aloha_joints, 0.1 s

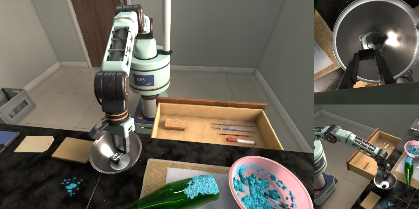R joints -5 64 2 43 -4 61 27, 828 77 222, 21 0 -98, -33 -94 -7, 31. Torso joints 54. Camera 1117 250 683, -75 -13 -65, -14 99 -3
[-0.087, 1.119, 0.039, 0.750, -0.063, 1.058, 0.466, 0.38, 0.054]

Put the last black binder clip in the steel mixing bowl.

[-0.087, 1.118, 0.039, 0.771, -0.062, 1.038, 0.467, 0.25, 0.054]
